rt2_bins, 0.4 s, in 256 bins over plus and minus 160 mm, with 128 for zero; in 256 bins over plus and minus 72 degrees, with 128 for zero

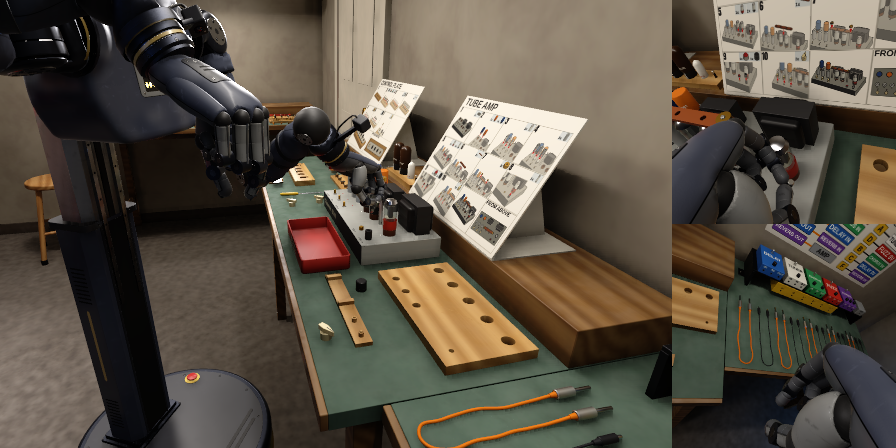R 461 -330 312, 0 0 -100, 100 0 0, 6, tips 15 32 124, 15 62 125, 6 43 74, -10 40 66, -21 39 60. L 528 119 138, 35 -13 -93, -35 -94 0, 0, tips 17 -38 106, 19 -53 108, 7 -44 63, -10 -43 56, -22 -41 51. Base. Camera 690 -723 450, -26 89 -38, 96 29 0

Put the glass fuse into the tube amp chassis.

0 128 128 128 128 128 128 238 128 128 128 128 128 128 128 128 128 128 128 128 128 128 128 119 135 124 113 87 158 254 128 128 128 128 128 128 128 128 130 128 128 129 128 128 130 128 128 128
